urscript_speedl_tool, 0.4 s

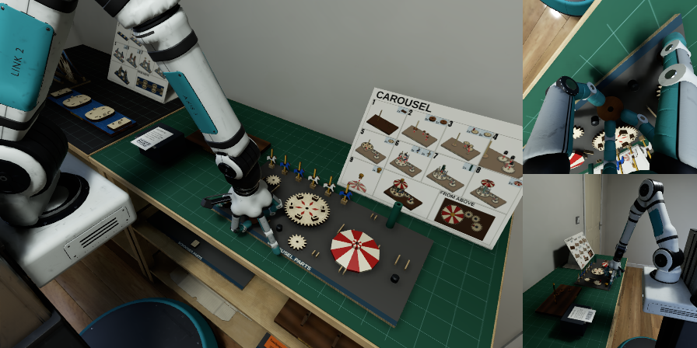R -9 607 537, 13 97 22, 67 -25 70, 32, tips 0 -25 132, 104 -34 137, 15 19 132, -14 19 132, -102 -33 138. Base. Camera 644, 1 65 76, 100 -1 0

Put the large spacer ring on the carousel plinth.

speedl(in_tool([-0.001, 0.000, -0.005, 0.00, 0.00, 0.00]), a=5)
rq_move(227)
set_thumb([0.000, 0.000, 0.000])
set_index([-0.021, 0.006, 0.011])
set_middle([0.000, 0.000, 0.000])
set_ring([0.000, 0.000, 0.000])
set_little([0.016, 0.005, 0.008])
set_base([0.000, 0.000, 0.000])
